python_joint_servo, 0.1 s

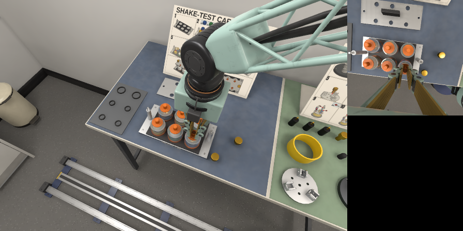R joints 23 36 97 0 47 66, 758 -313 105, -1 0 -100, -100 0 1, 15. Torso joints 59. Base. Camera 713 -27 680, 20 -47 -86, -92 -39 0
arm.servo_j([0.406, 0.630, 1.689, 0.001, 0.828, 1.159])
arm.gripper.move(0.015)
torso.move(0.059)
base.move(0.000, 0.000, 0.000)

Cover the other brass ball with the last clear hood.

arm.servo_j([0.406, 0.633, 1.693, 0.001, 0.819, 1.159])
arm.gripper.move(0.009)
